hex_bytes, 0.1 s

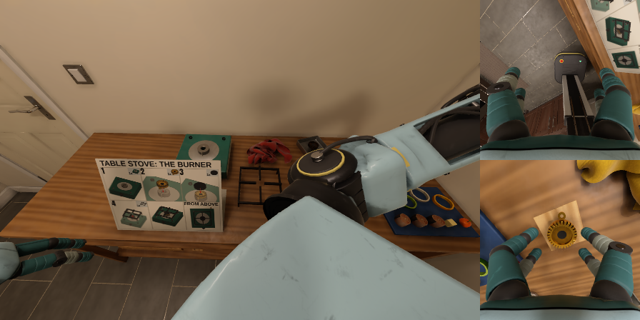R 484 607 315, 0 100 0, -91 0 40, 61, tips 19 -39 131, 19 38 131, -19 39 131, -19 -39 132. L -352 354 15, 0 100 0, 62 0 79, 112, tips 19 66 131, 19 -66 131, -19 -66 131, -19 66 131. Base. Head -52 50. Camera 672, 0 77 64, 100 0 0

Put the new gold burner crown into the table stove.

80780281180080080073F800800800800800800800800800800800800800800800800800800000800800800800800800800800800800800800800800800800800
